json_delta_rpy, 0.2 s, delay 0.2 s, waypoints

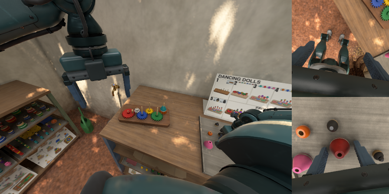R 181 -538 25, 0 0 -100, -46 -89 0, 58. L 352 -14 376, 0 0 -100, 0 -100 0, 110. Base. Camera 109 -33 550, 72 -30 -62, -39 -92 0

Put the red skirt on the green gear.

{"right": {"position": {"x": 2.6, "y": 1.1, "z": -4.0}, "rotation": {"roll": -0.2, "pitch": -0.1, "yaw": 0.0}, "grip": 0.45}, "left": {"position": {"x": 0.2, "y": 0.0, "z": 0.2}}, "base": {"forward": -0.6, "left": 0.2, "turn_left": 0.0}}
